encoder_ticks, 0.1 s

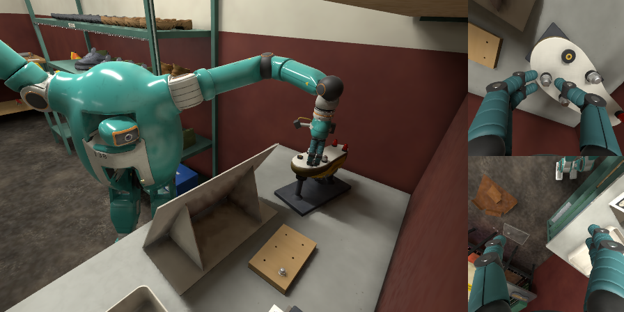R joints -4 147 35 84 -36 101 114, 365 -306 468, 0 0 -100, 0 100 0, 126, tips 0 -75 146, 12 74 147, -12 74 147. L joints 105 135 -104 96 -78 87 139, 194 662 198, 0 0 -100, -94 35 1, 26, tips 0 22 145, 12 -21 147, -12 -21 147. Torso joints 478. Base. Camera 850 334 600, -86 8 -51, 7 100 4
1998,3718,2445,3000,1644,3200,3343,126,0,-75,146,12,74,147,-12,74,147,3240,3583,860,3142,1163,3034,3634,26,0,22,145,12,-21,147,-12,-21,147,478,0,0,2048

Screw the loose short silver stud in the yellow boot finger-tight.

1998,3718,2445,3000,1644,3200,3343,126,0,-75,146,12,74,147,-12,74,147,3240,3583,860,3142,1163,3034,3634,17,0,14,145,12,-12,147,-12,-13,147,478,0,0,2048
